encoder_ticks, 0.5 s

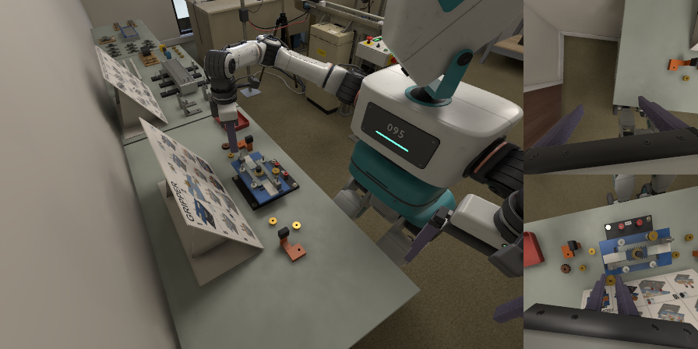R joints 116 54 -97 92 106 -103 -120, 466 -313 140, 0 0 -100, 36 93 0, 22. L joints 136 62 -100 112 -58 110 -113, 346 293 207, 0 0 -100, 23 -97 0, 128. Torso joints 264. Base. Camera 684 266 651, -32 -60 -73, -85 52 -5
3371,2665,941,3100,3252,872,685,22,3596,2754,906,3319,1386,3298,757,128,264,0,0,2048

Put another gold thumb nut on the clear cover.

3323,2616,974,3128,3247,897,288,0,3596,2754,906,3318,1386,3299,757,128,264,0,0,2048
